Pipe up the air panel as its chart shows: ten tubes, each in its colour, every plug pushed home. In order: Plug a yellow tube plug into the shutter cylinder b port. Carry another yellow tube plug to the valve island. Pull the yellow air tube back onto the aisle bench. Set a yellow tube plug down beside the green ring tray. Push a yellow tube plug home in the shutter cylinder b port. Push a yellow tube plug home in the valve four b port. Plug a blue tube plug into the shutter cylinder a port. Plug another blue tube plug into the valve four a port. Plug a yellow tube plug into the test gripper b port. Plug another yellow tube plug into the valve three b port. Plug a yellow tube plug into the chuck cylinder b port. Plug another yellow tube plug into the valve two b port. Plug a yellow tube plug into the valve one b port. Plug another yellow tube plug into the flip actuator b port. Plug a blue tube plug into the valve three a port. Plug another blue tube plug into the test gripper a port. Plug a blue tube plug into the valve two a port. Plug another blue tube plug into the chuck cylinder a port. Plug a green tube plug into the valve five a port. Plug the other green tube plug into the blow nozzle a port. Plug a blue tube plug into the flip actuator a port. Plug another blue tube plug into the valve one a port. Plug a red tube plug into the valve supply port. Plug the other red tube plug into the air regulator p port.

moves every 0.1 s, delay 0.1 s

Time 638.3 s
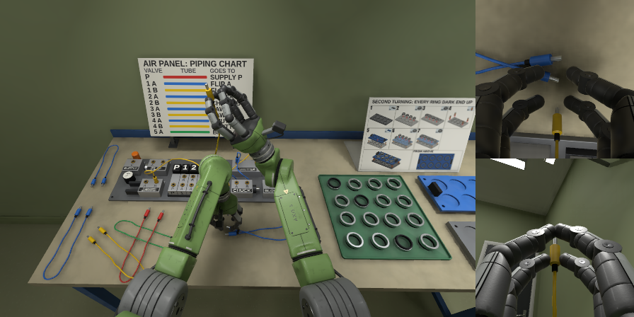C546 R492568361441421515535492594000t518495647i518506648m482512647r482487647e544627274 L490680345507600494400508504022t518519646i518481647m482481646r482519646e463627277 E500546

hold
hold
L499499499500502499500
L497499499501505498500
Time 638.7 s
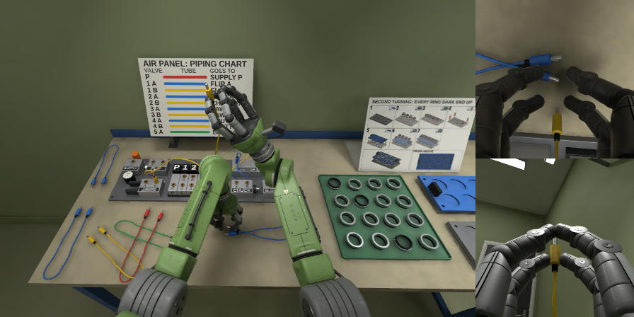C546 R492568361441421515534492594000t518495647i518506648m482512647r482487647e544627274 L490680345507600494400508504022t518519646i518481647m482481646r482519646e463627277 E500546

L495499499502508497500
L493500499502509497500
L492500500502510496500
L493499500502511496500
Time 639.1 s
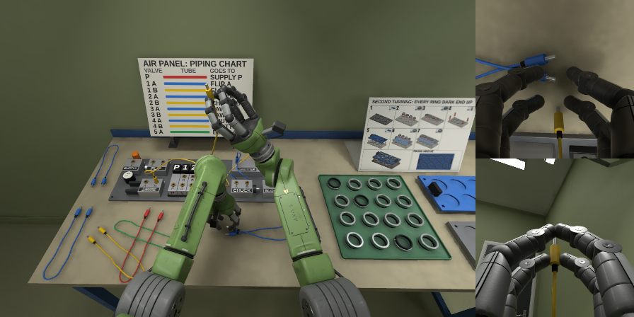C546 R492568361441421515534492594000t518495647i518506648m482512647r482487647e544627274 L488680345511599495402512516022t518519646i518481647m482481646r482519646e461629276 E500546

L494499500502511496500
L494499500502511496500
L494500500502511496500
L494500500502511496500
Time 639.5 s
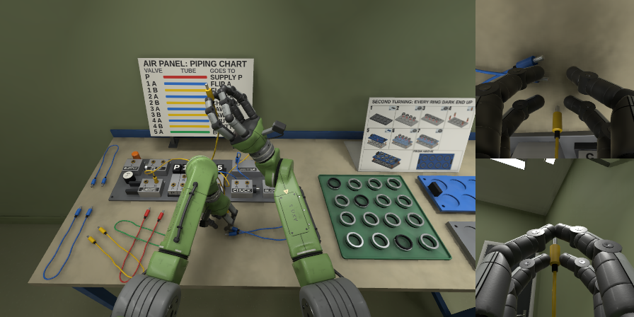C546 R492568361441421515534492594000t518495647i518506648m482512647r482487647e544627274 L485680346516599496406516530022t518519646i518481647m482481646r482519646e460629276 E500546

L495500501502511496500
L495499502502511496500
L495500502502511496500
L495500502503511496500
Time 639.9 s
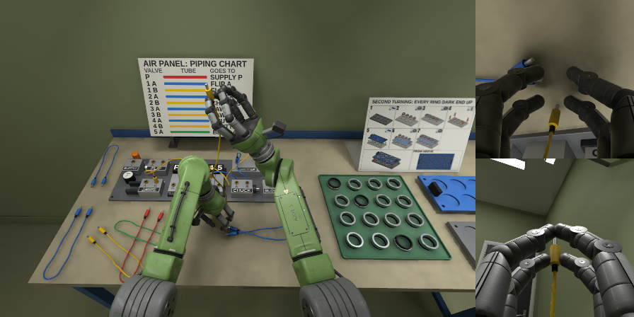C546 R492568361441421515534492594000t518495647i518506648m482512647r482487647e544627274 L483680348521598495413521545022t518519646i518481647m482481646r482519646e458630276 E500546

L495500503503510496500
L496500504502511497500
L497500505502511497500
L497499507502510496500
